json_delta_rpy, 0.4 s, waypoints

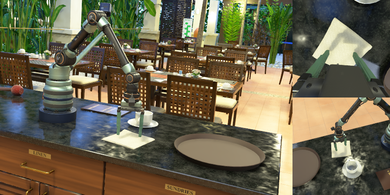R 415 -79 30, 0 0 -100, 95 32 0, 80. Camera 968 -1354 492, -35 91 -21, 92 37 8

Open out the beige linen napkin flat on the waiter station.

{"arm": {"position": {"x": 0.0, "y": 0.2, "z": -10.0}, "rotation": {"roll": 0.0, "pitch": 0.1, "yaw": -0.5}}}
